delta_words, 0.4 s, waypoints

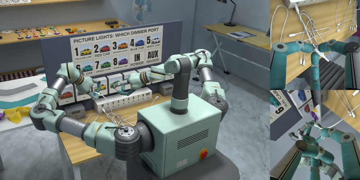R -90 651 1255, -86 45 24, -5 38 -92, 33, tips 0 29 102, 20 11 146, -20 11 146. L -205 703 1274, 47 77 44, 56 -64 53, 12, tips 0 16 132, 12 -6 132, -11 -6 131. Base. Camera 924, 0 47 88, 100 0 0

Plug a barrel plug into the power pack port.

R right 0 close 1t500500500i500500500m500500500 L right 17 up 2 away 21 tipaway 3 cw 12 tipright 5 close 12t500497498i499503499m501503499
